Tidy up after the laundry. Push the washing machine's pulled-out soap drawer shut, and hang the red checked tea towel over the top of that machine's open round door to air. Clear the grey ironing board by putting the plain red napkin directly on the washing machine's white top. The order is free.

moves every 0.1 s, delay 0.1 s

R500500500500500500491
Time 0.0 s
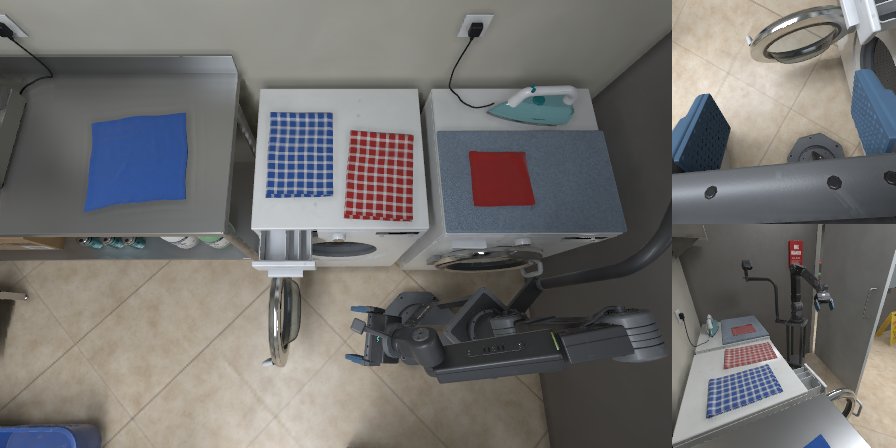C574 R513711248433574510512498599094

R493509504500505500500
R482523510501512501481
R476533514501517502500
R474536515501518502475
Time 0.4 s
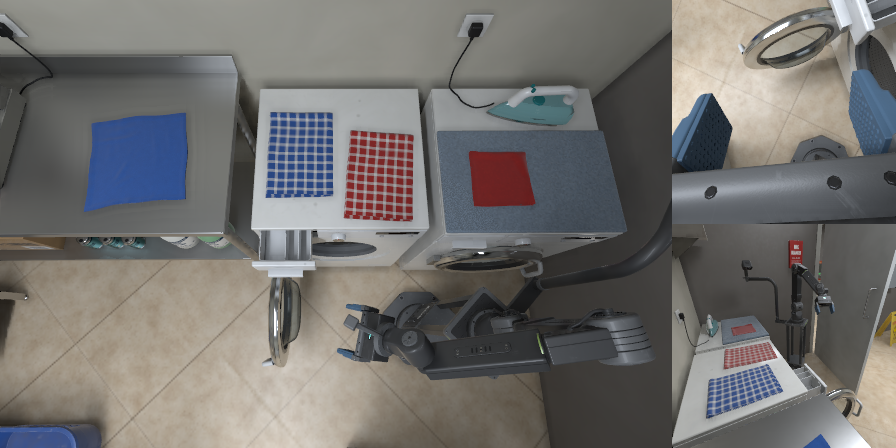C574 R507719252434573520527497596082

R474536515501518502500
R474535515501518502484
R474535514501518502500
R474535515501518502490
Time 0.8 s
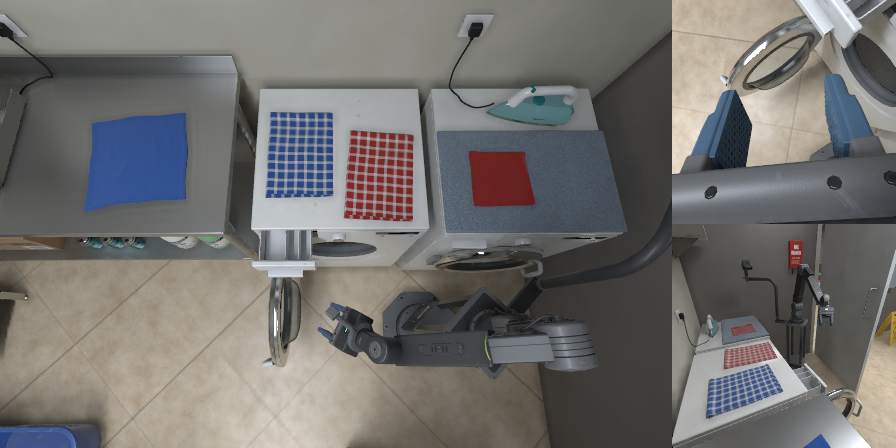C574 R496735258441571538551497586057

R475535515501518502500
R475535514501519502489
R475535514502519502500
R476535514502518501490
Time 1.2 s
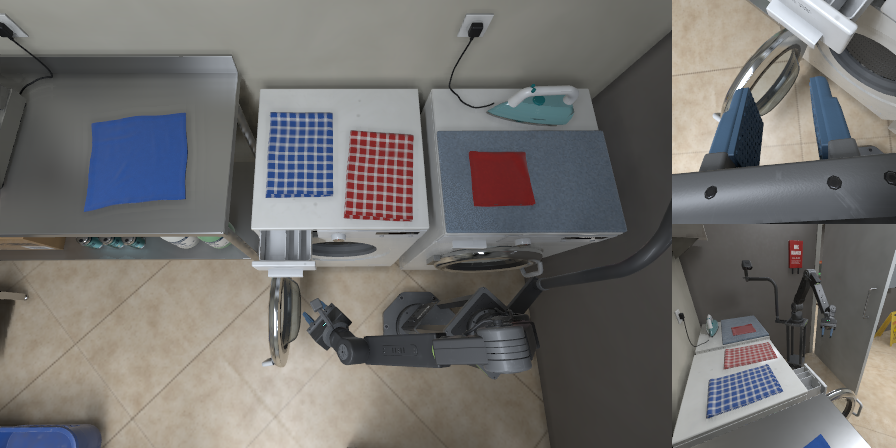C574 R485750264452569555573497568037

R476535514501518501500
R476535513501518502490
R476535513501518502500
R476535513501518502490
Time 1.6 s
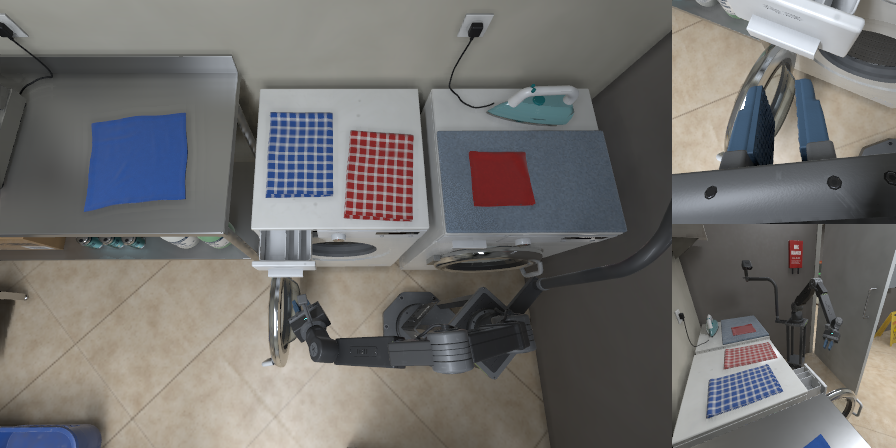C574 R474765270467567567588498547019

R475535513501518501500
R475534513501518501490
R478533514501518502500
R481530517501517502500
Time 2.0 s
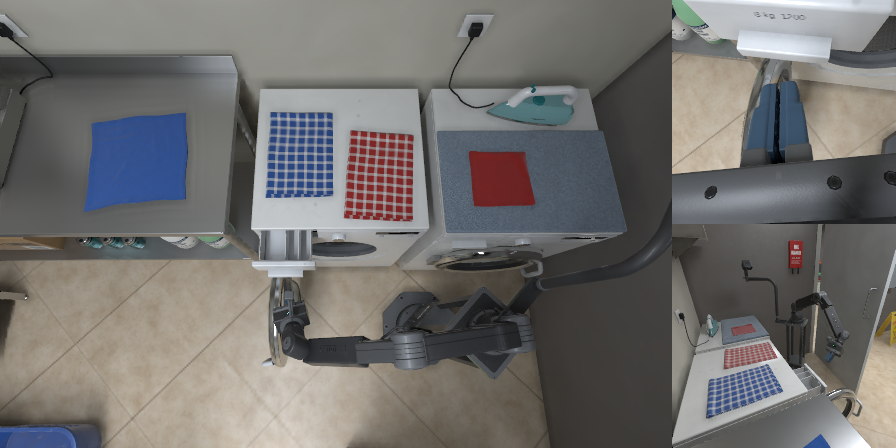C574 R464780276484565574598499521000

R486527522501512501500
R490524530
R494519536500501500500
R497513539
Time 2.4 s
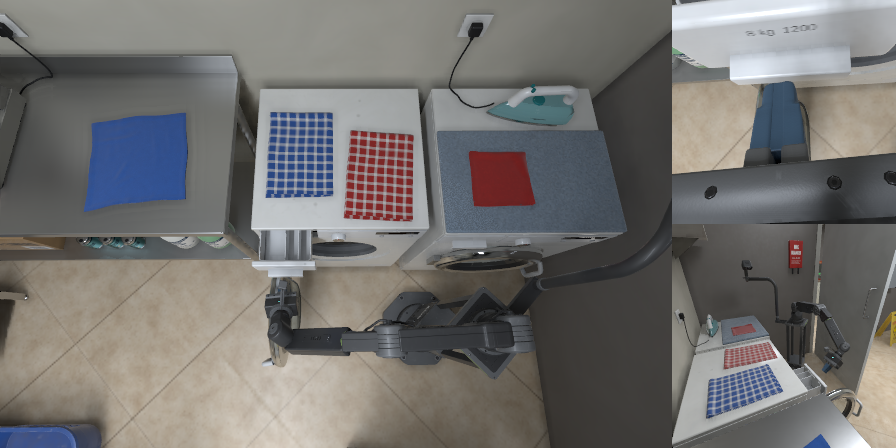C574 R459790288493564576600499510000

R499507539
R500503538500500501500
R500501538
R500501539
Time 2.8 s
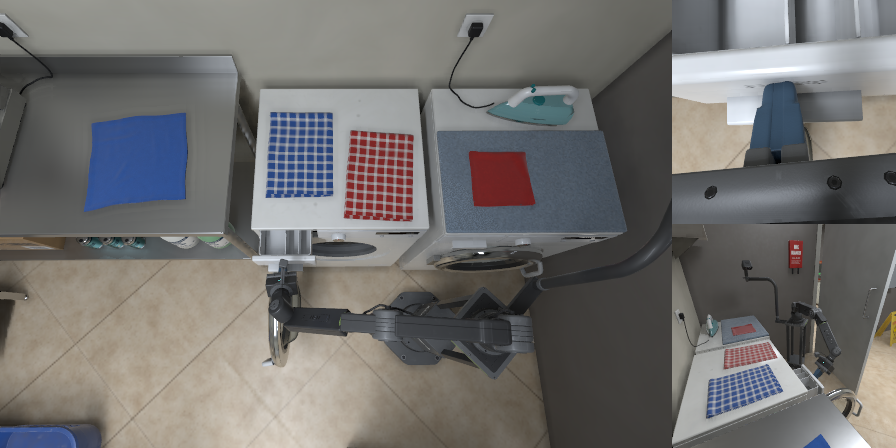C574 R459792304492564576600500510000

R500500538
R500500537
R500500533
R500500528
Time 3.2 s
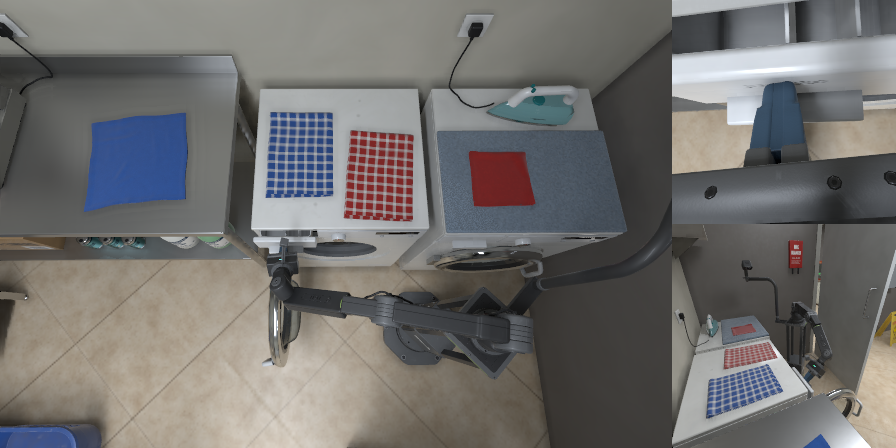C574 R459792319492565576600500510000

R500500518
hold
hold
R500500500
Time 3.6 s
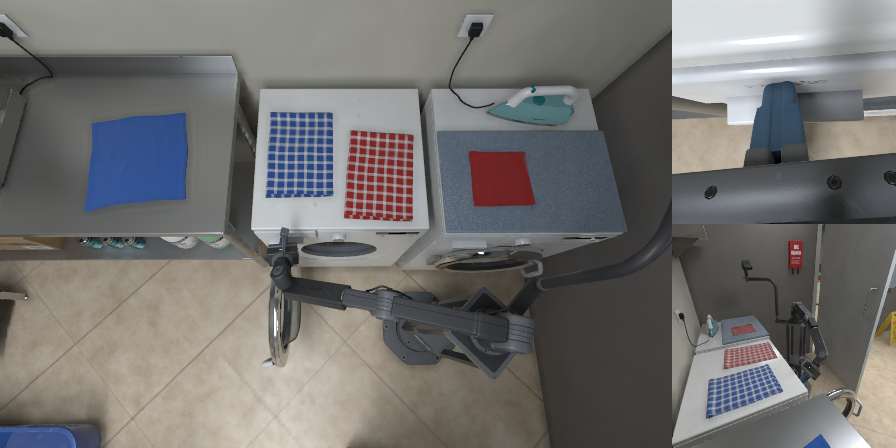C574 R459792324492564576600500510000

hold
R500500501
R500500503
hold
R500500502
hold
